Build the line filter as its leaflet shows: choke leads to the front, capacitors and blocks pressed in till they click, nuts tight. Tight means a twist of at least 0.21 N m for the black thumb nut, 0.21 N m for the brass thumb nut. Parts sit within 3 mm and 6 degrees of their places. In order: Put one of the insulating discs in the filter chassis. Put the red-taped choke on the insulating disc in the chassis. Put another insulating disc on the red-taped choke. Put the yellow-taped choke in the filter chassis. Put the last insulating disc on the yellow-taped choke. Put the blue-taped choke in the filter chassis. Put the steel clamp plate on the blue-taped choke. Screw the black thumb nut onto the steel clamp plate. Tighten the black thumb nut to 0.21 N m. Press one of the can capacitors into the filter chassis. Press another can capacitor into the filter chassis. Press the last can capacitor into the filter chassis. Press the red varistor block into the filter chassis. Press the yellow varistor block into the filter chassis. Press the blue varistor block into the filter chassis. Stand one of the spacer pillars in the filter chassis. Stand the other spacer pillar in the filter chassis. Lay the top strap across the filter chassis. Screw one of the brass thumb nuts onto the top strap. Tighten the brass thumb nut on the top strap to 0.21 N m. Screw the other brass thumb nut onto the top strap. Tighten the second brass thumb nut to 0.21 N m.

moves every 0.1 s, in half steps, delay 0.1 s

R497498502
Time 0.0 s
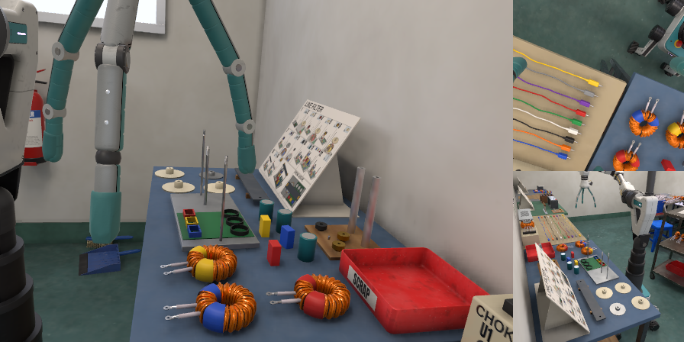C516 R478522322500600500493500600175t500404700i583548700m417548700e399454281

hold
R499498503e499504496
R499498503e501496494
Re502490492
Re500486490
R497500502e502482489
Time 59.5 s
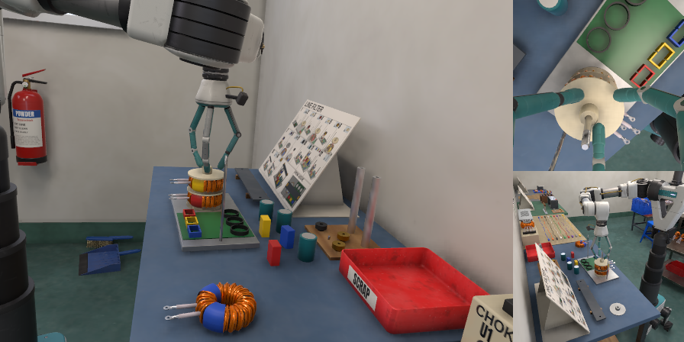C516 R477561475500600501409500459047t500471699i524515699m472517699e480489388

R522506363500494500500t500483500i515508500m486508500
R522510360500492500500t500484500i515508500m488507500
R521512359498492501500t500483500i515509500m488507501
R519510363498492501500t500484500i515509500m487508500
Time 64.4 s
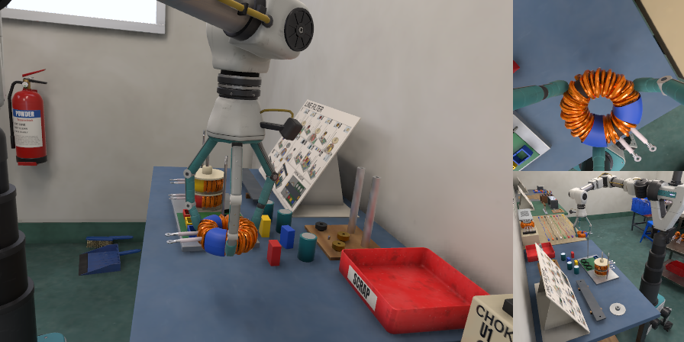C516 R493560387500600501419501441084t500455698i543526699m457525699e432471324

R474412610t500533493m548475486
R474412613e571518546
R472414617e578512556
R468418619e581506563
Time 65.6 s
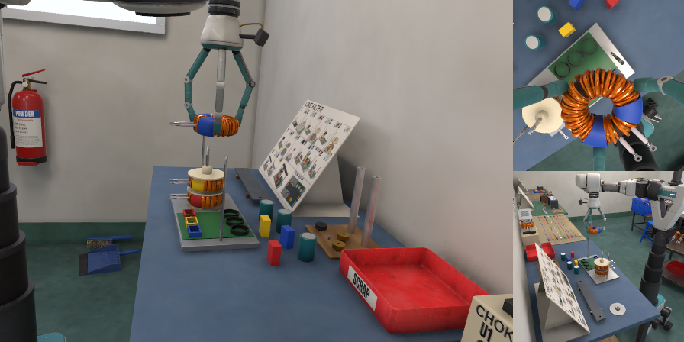C516 R481531448500600500419500442084t500455698i543526699m457526699e472476362

R470512633500504500500i453476487m547475487
R473522629
R474530610e525514595
R478536588502502499500e515518570
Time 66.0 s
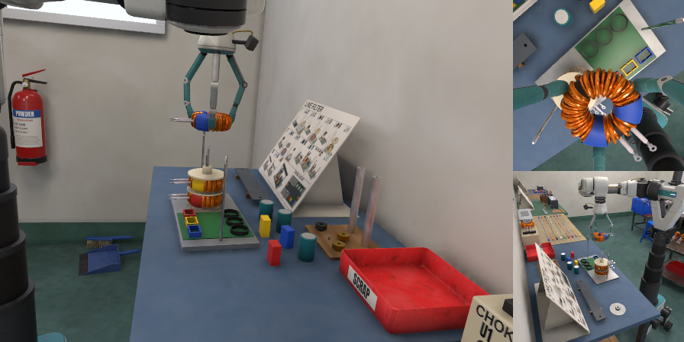C516 R477534470499600500418499443084t500455698i543526699m457526699e480479384

R486538554e506516537
R491538528
R494526509
hold
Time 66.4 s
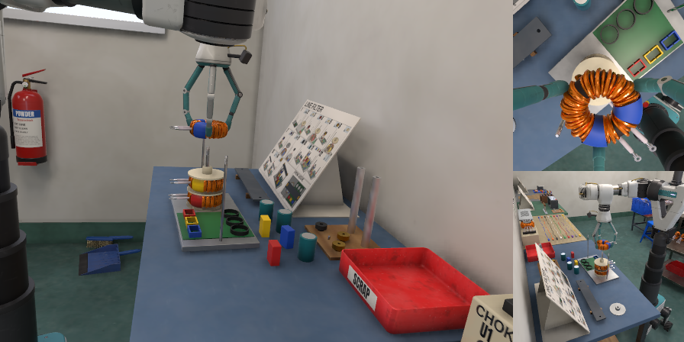C516 R475541482500600500417500444084t500455698i543526699m457526699e482482395

hold
R497494499
Rm548476486
hold
R497504502
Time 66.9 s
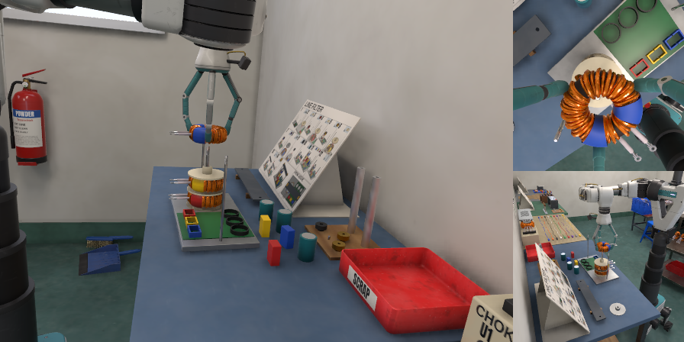C516 R475543482500600500417500444084t500455698i543526699m457526699e482483395

R497524507499500503500
R500548507t500532494i453477487
R502570506
R501576502
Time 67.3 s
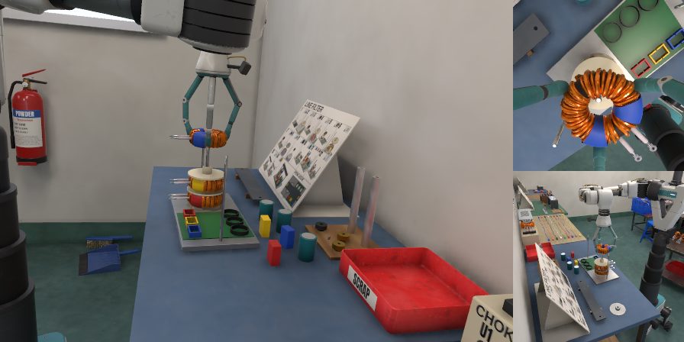C516 R475546482499600500417499444084t500456698i543526699m457526699e482484395

R499570498
R496552498
R497536499
R497522499
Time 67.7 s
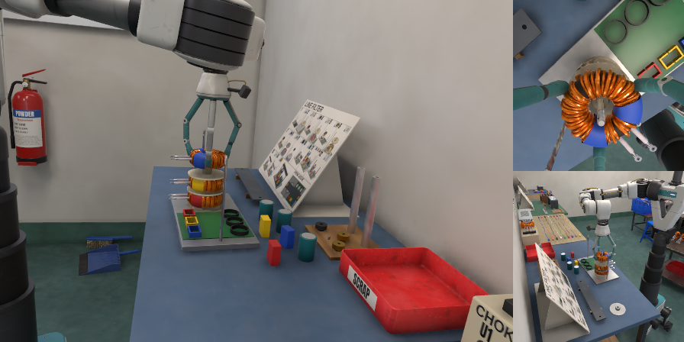C516 R476560482498600500417499444084t500456698i543526699m457526699e481490394

R497512502
R496506501m548477487
hold
R496498501
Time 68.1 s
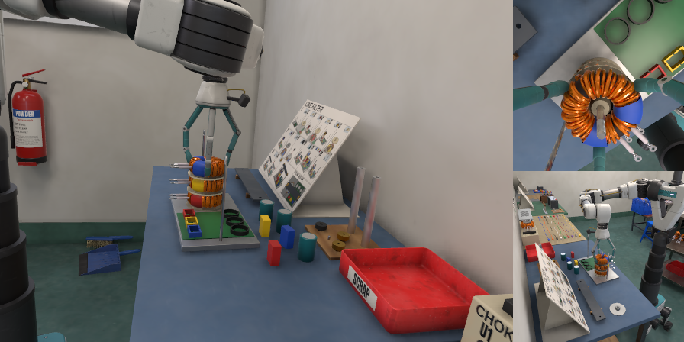C516 R476563482498600500417499444084t500456698i543526699m457526699e481492394

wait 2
R497494502i452478487
R495492503
hold
R496494505
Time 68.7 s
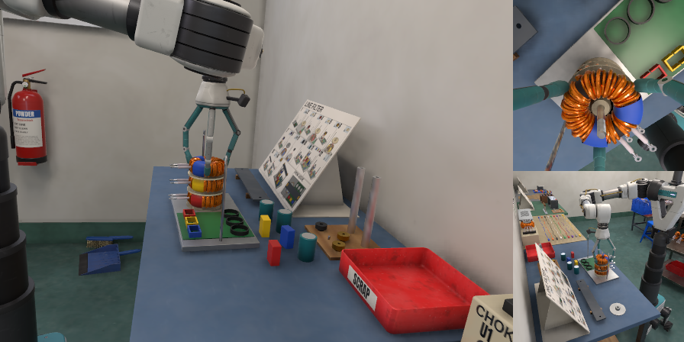C516 R475563483499600500417499444084t500456698i543527699m457526699e481492394

R496496505498500501500
R498498504
Rt500530494m549477486
hold
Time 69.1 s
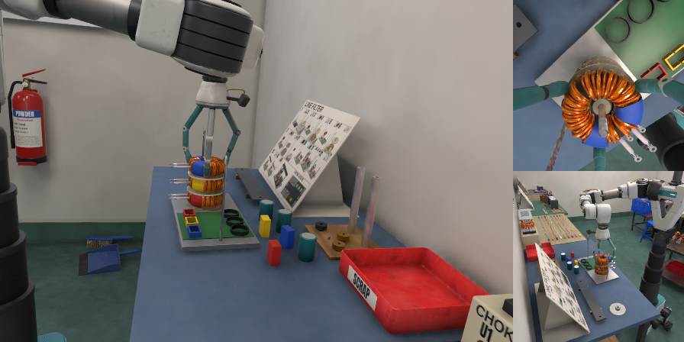C516 R475563483498600500417498444084t500456698i543527699m457527699e481492395

hold
R497502502t500515498i475488496m526488496
Rt500500501i500500501m500500501
Rt500499500i501500500m499500500
Rt500498500i501500500m499500500
Rt500498500i500501500m499500500
R496498501t500498500i501501500m498501500
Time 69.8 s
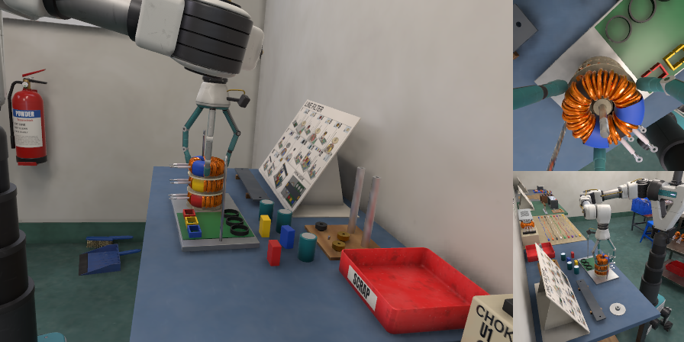C516 R475564483498600500417498444089t500454698i546529700m455528700e481492395

R496482501t500489500i507503500m492504500
R495462503500502500500m493503500
R489438515500506500500t500492501i504501500m497501500
R480428531500512500500i500498500m501498500
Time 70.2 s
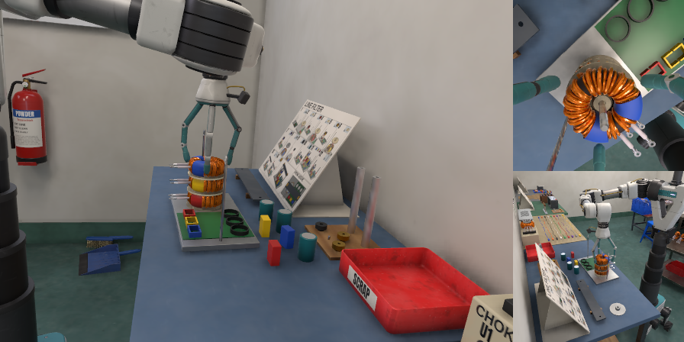C516 R475561484498600500417498444106t500443699i552531700m448531700e481491396

R462436561500524500500i498498500
R450454589499534498500
R445482614499538498500
R451506626499538498500e495504623
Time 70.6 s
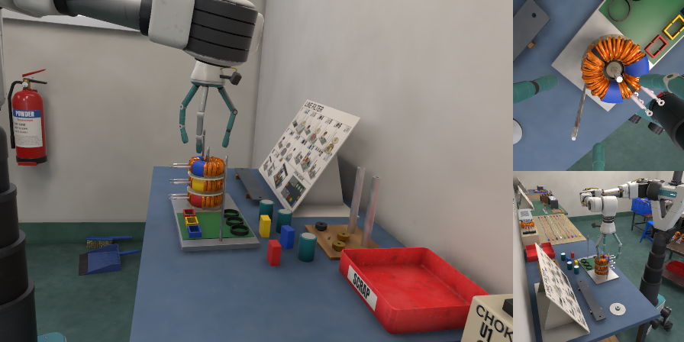C516 R469551494498600500410498456104t500442700i551530700m449529700e483488405

R472530631499532498500
R494542631501528497500
R508550624502524499500
R514554619503522498500
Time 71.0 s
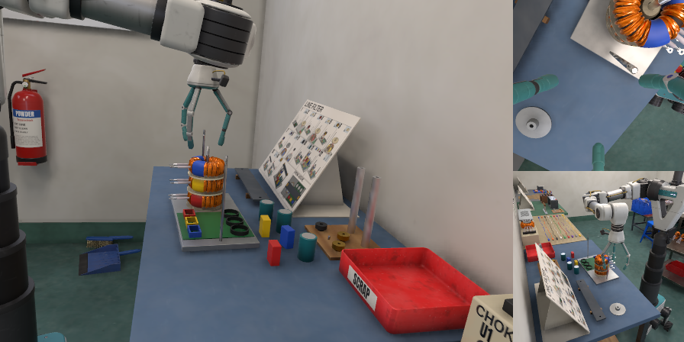C516 R466556515498600499403498474104t500442700i550529700m449529700e481489427

R517554620503520498500
R519556626502520496500
R520558627502518496500
R517562627502516496500
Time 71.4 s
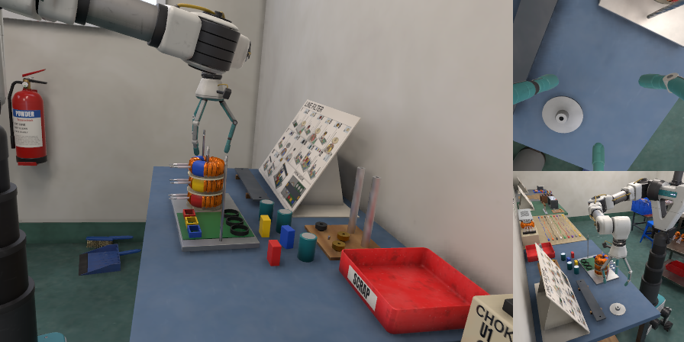C516 R469564533499600500401499484104t500442700i550529700m449529700e475493445

R513568613
R506570596503506498500
R501570565503504498500
R499562537
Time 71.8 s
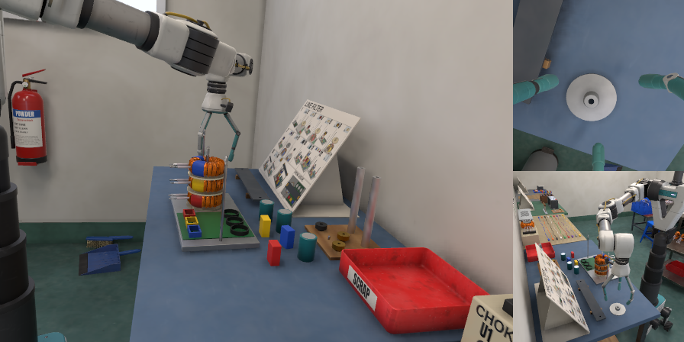C516 R471575553499600500400499492104t500442700i550529700m449529700e463495464

R497542514
hold
hold
R497500499
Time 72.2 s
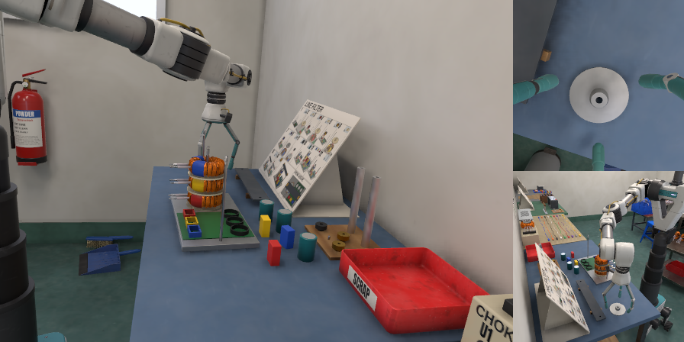C516 R471584557500600501400500493104t500442700i550529700m449529700e458499469

hold
hold
R497506499t500505500i496497500m505498500
R497514499t500511500i491494500m509495500
R497522499t500512500i490494500m510494500
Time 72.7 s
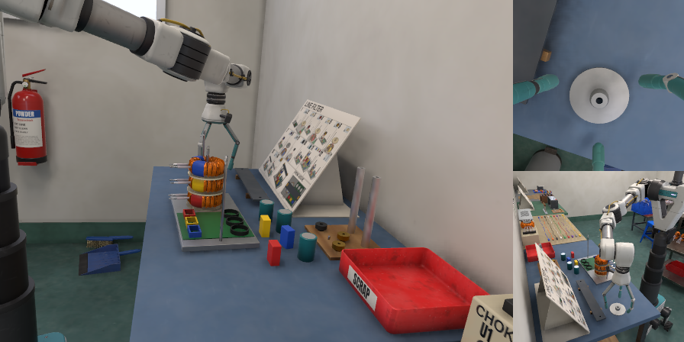C516 R471584557500600501400500493101t500443700i549529700m450529700e459499469

R497524499t500512500i490494500m510494500
R496522498t500512500i490494500m510494500
R498516497t500512500i489494500m510494500
Rt500512500i489494500m511494500
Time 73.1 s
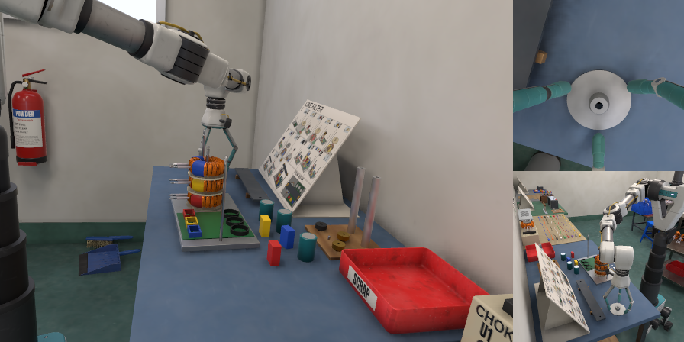C516 R471588557500600501400500493070t500460700i536521700m463521700e458501469

Rt500512500i489494500m511494500
Rt500512500i489494500m511494500
Rt500512500i489494500m511494500
Rt500512500i489494500m511494500
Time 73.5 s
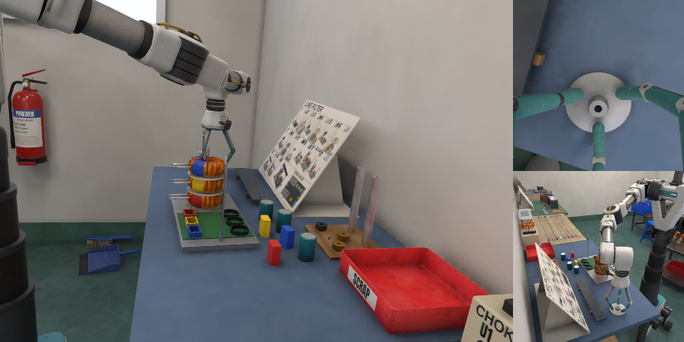C516 R471589557500600501400500493039t500476700i523514700m477514700e457501469

Rt500506500i490494500m510494500
Rt500500499i495497500m501499500
R496500498t500504499i498499499m503497499
R498486497t500510497i491495496m509494496
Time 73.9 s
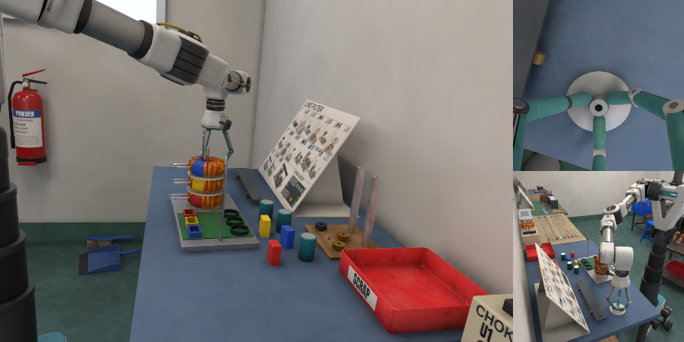C516 R471589557500600501400500493022t500483700i514508700m484510701e457501469

R499468491t500516495i485491493m517490493
R499442471t500518494i481488492m521487491
R498422448i481488492
R498408423t500516495m520488492
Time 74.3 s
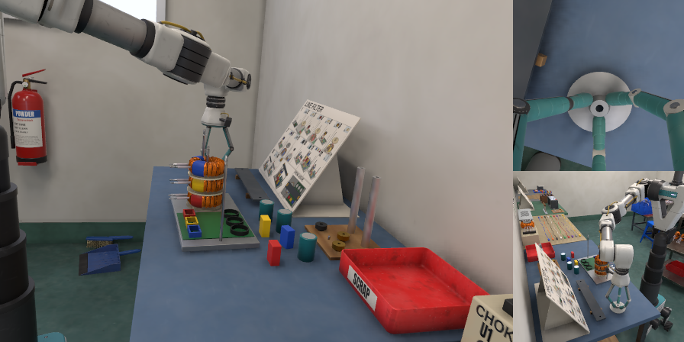C516 R471585555500600501400500493019t500486699i513508699m485509699e460500467

R498400409
R499394403498500501500t500515495
R502394401
R507394405
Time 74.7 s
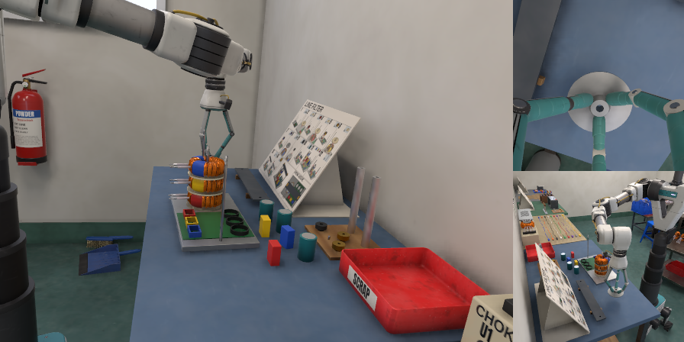C516 R472570542501600502400501493018t500486699i513508699m485509699e471494452

R511394407
R512392409i481487492m520489493
R511390407
R511390404
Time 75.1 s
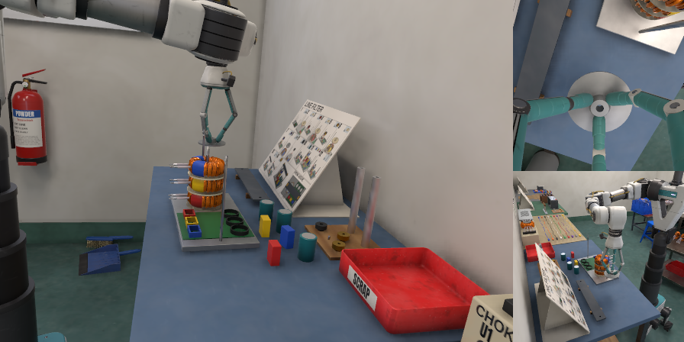C516 R474553526500600501400501493018t500486699i513508699m485509699e479487437

R512394402
R506414389e519456397
R499440376e514458383
R492474366e507476373
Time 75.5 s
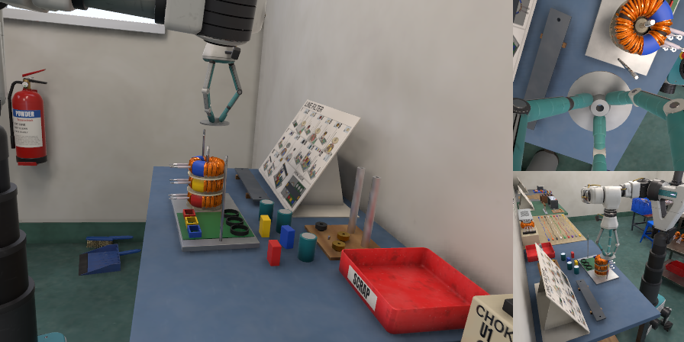C516 R476536509500600501400500493018t500486699i514508700m486509700e483479422

R492502369e499496369
R490536395
R491558424
R491564460i479488491m520490492
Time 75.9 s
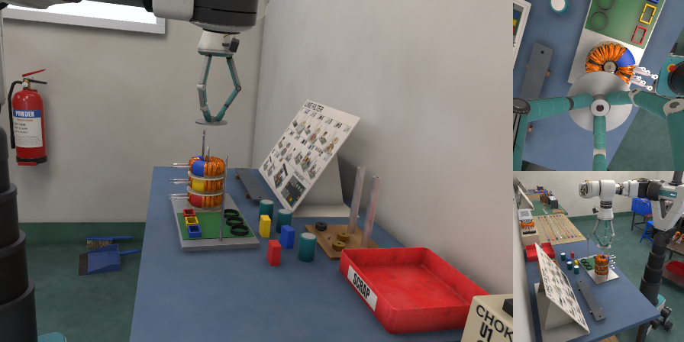C516 R475535488500600501400501493018t500486699i514508700m486509700e483477401

R496554481
R498534497
R497516499
hold
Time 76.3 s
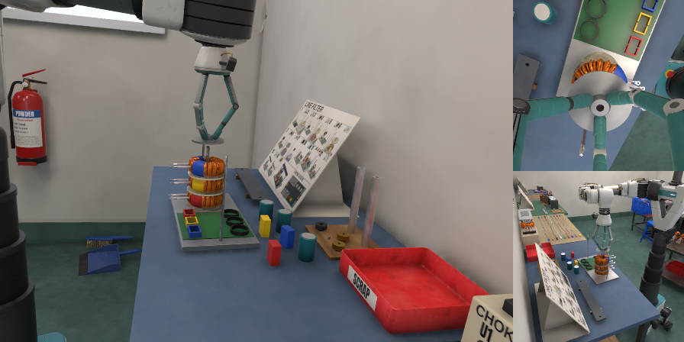C516 R475544483500600501400500493018t500486699i514508700m486510700e482482395

hold
hold
hold
R500498500498500501500
R500502500
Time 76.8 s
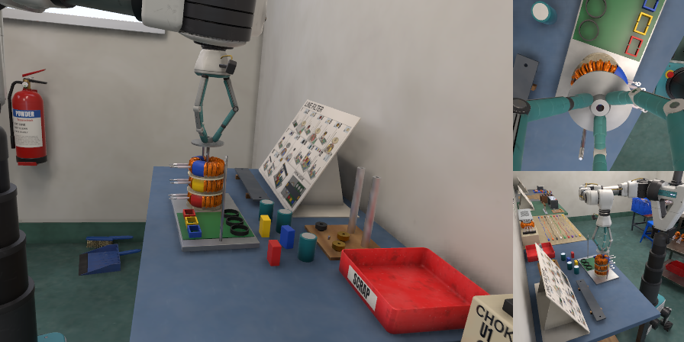C516 R475546483500600501400500493018t500486699i514508700m486510700e482482395

R500504500499500503500
R500506500
R500506500
R497506499
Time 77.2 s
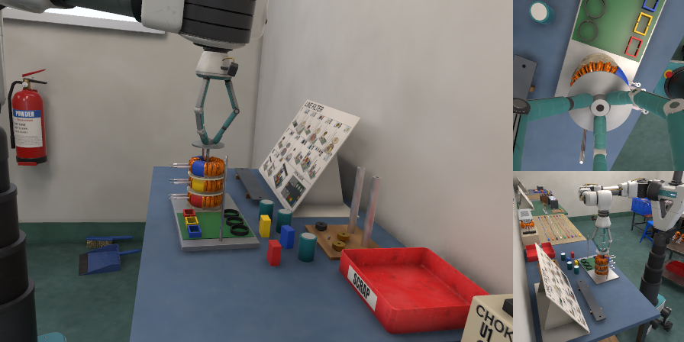C516 R475547482498600500400498493018t500486699i514508700m486510700e482483395

R497508499
R496508501i478489491
hold
hold
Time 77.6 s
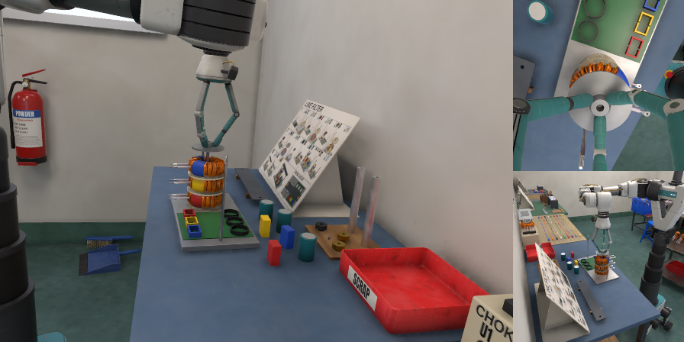C516 R475549482498600500400498493018t500486699i514508700m486510700e482484394

hold
hold
R497514499
R498530497
R496536498
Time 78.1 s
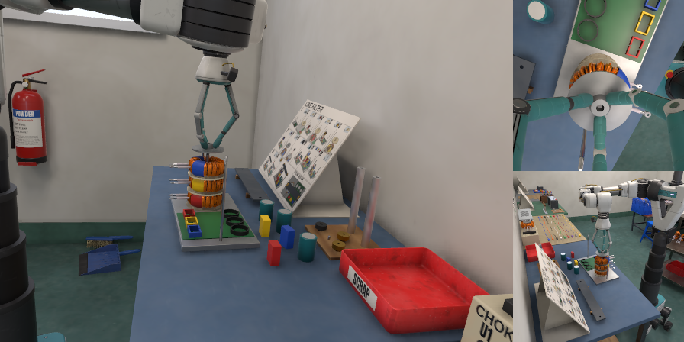C516 R475550482498600500400498493018t500487699i514508700m486510700e482484394

R494530499
R494518499
hold
R497518499i480488492m519488493
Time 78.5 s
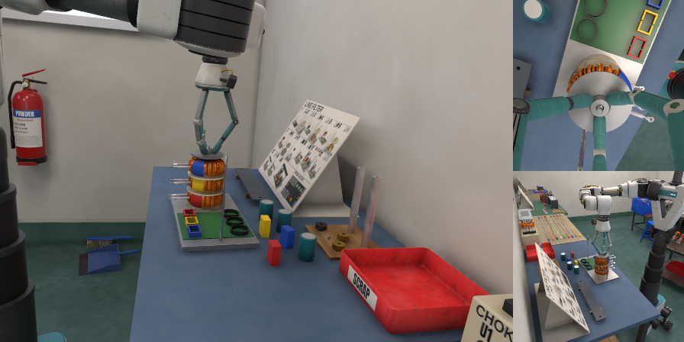C516 R475553482499600501400499493018t500486699i513508699m486509699e482486394

hold
hold
R497490502496500501500
R495470503
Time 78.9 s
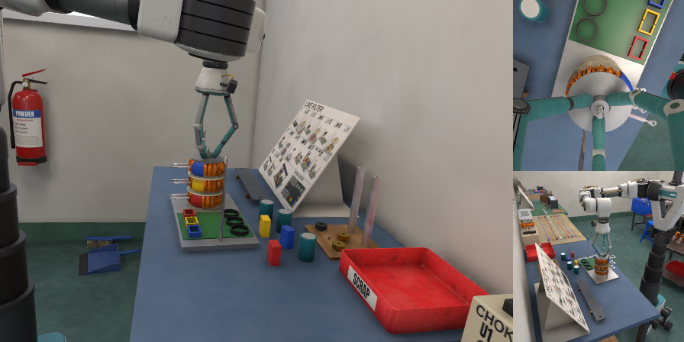C516 R475556482498600500400498493018t500487699i513509699m485509700e482487394

R496480505t500516494i481488492m521489491
R495500503
R496516501
R497518499
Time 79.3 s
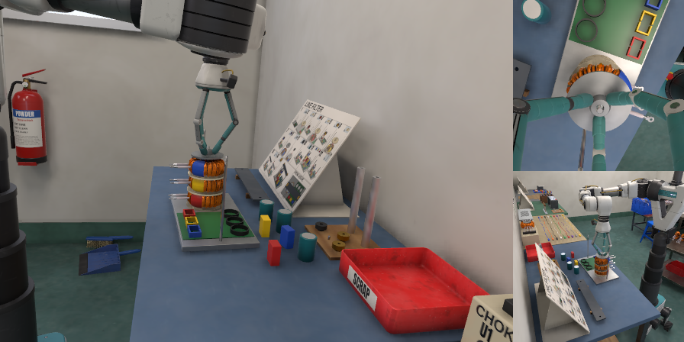C516 R475554482498600499400498493018t500487699i514509700m486509699e482486395

R497512499
hold
hold
Rt500511496i485490494m515492494
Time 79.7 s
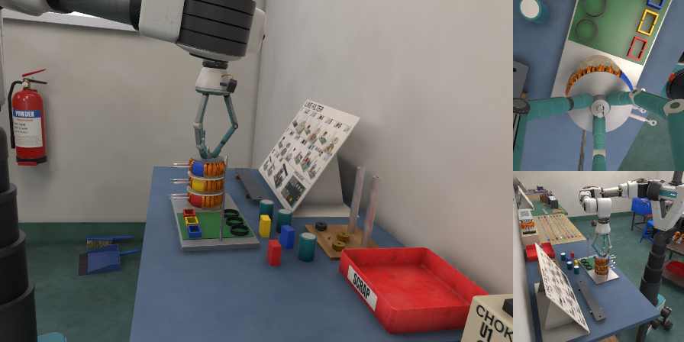C516 R475556482498600499400498493019t500486699i514509700m485510699e482487395

R498502501t500504499i495497499m505497499
Rt500499500i501500500m499500500
R498498501t500499500i501501500m499501500
R500484500t500498500i501501500m498501500
R503466498499498498500t500498500i502501500m498501500
R518442495499490498500t500494500i505502500m496502500
R537428487500478500500t500488500i509505500m491505500
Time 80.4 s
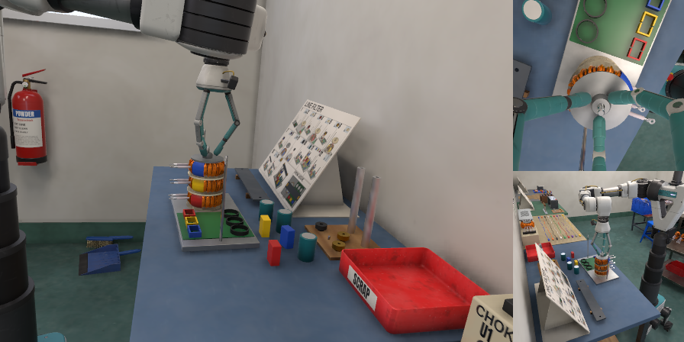C516 R475554482498600499400498492024t500484699i516510700m483511699e482486395

R572438474500462500500t500484500i512507500m487507500
R599462460501446502500t500483500i514508499m485508500
R617492451503434501500t500483500i515508499m485508500
R620514446503426501500
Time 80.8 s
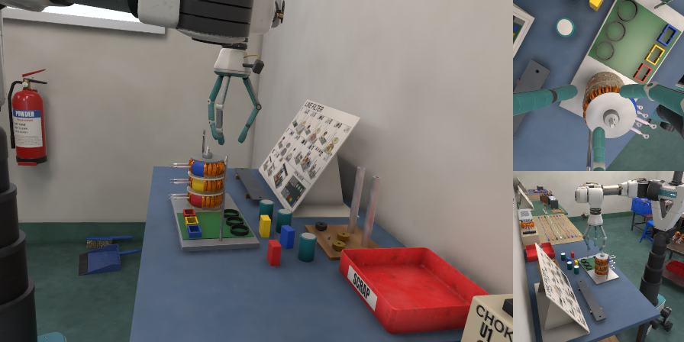C516 R488544478498600499405498470062t500463699i532519699m467519699e482481392

R615534442502420499500i506503500m495502500
R610550438502416499500
R605562437502412499500
R601568439503412498500
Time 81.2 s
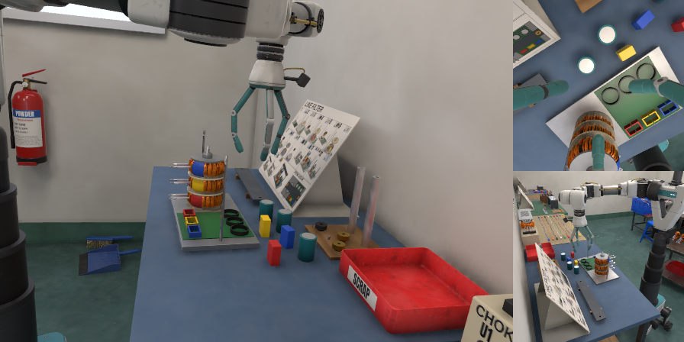C516 R505549469498600499424498435079t500455699i540523699m460523699e481482385

R602572451503414498500
R606572463502418496500
R613570480501424497500
R615566493501430497500
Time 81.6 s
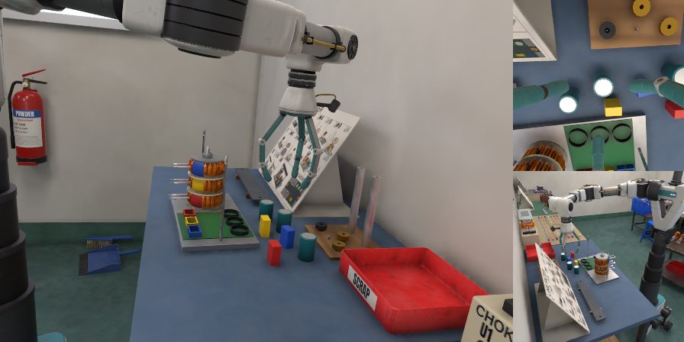C516 R526562460498600500468499405079t500455699i540523699m460523699e480485384

R604568503501438497500
R588568507502450496500
R555568506502466496500
R527562503
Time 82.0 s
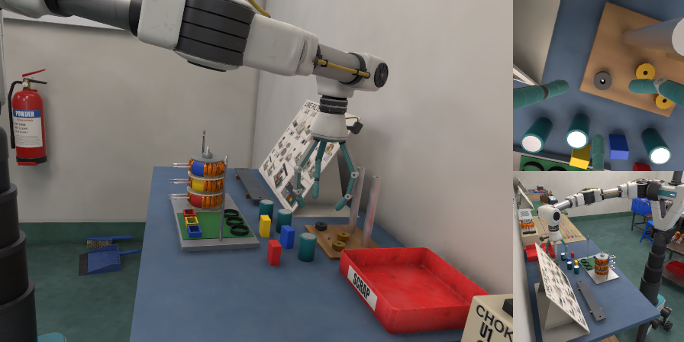C516 R543574460498600500502500400079t500455699i540523699m460523699e481490395

R507542500501492497500
hold
hold
hold
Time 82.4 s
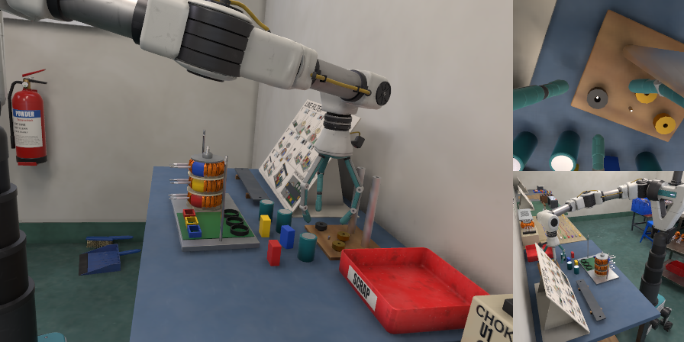C516 R545581460499600500507500400079t500455699i540523699m460523699e481493399

R496498501
hold
R497504502t500505500i495497500m505498500
R495518503t500511500i490494500m510495500
R495528503t500512500i490494500m510494500
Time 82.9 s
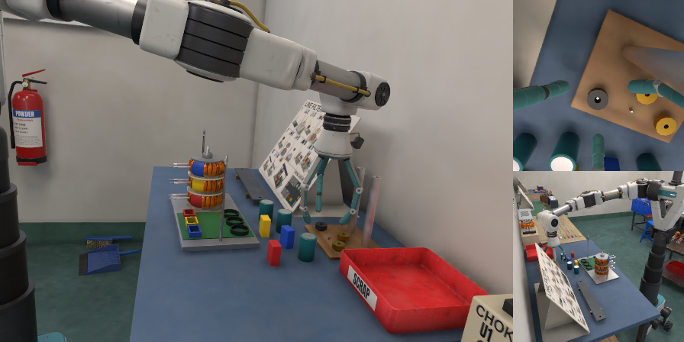C516 R545582460499600500507500400073t500458699i537522699m463522699e481493399

R494530502t500512500i490494500m510494500
R497522499t500511500i490494500m510494500
R497512499t500511500i490494500m511494500
R497504499t500511500i490494500m511494500
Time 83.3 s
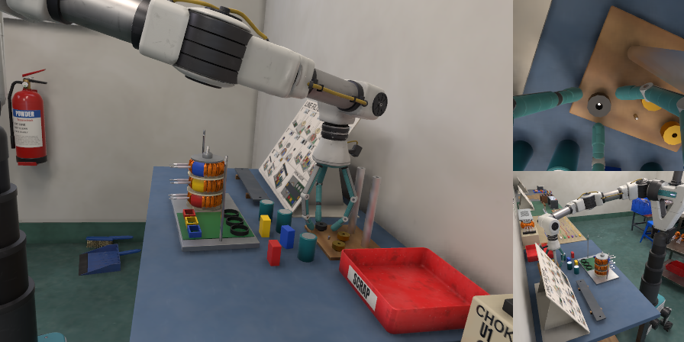C516 R545587460499600500507500400045t500472699i525515699m474515700e481496400

Rt500511500i490494500m511494500
Rt500510500i490494500m509494500
Rt500503499i495498498m505497498
R497488499t500507496i489494495m512493494
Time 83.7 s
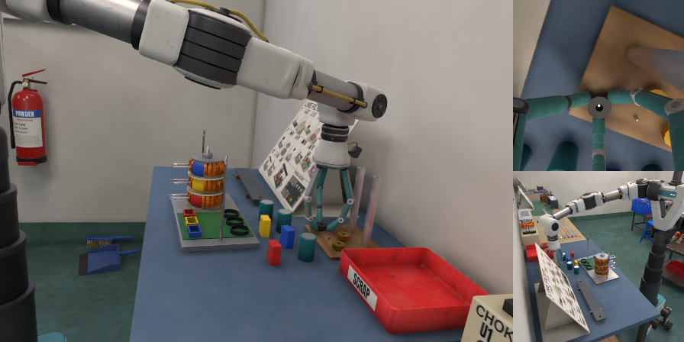C516 R545587460499600500507500400023t500483700i516509701m484509701e481496400

R498474501t500510495i486492493m515491493
R493448500500488500500i487493495
R479422498500468500500t500509497
R463404492500444500500
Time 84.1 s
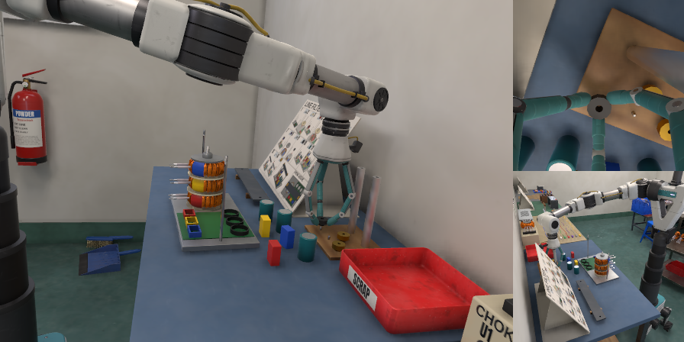C516 R545583460499600500510500401021t500484698i515508699m485509699e481495399

R449390487500422500500e499448440
R438386487500410500500
R428382494500404500500t500510497i485493495m516491494
R417388504498402501500t500511496i484493494m517490493
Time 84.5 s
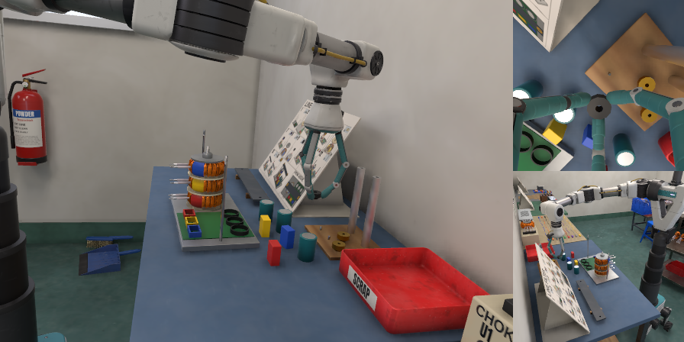C516 R537565458500600500551500414021t500484698i515508699m485509699e481486390

R414396513498400501500t500511497
R409410527498400501500
R401422540499402503500
R393430550499402503500
